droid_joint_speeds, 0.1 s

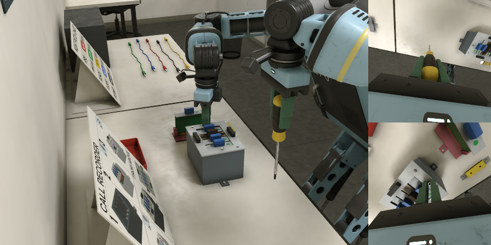R joints 111 24 -88 101 -94 90 -71, 478 -65 117, 1 0 -100, -53 -85 -1, 8. L joints 136 60 -85 110 -72 108 -126, 435 313 312, -1 0 -100, 1 -100 0, 29. Torso joints 415. Base. Camera 794 965 702, -20 -85 -48, -97 25 -4

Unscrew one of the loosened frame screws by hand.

[0.01, 0.00, -0.01, 0.01, 0.02, -0.02, -1.50, 0.95, 0.00, 0.01, 0.00, 0.01, 0.00, 0.00, 0.00, 1.00, 0.000, 0.000, 0.000, 0.00]
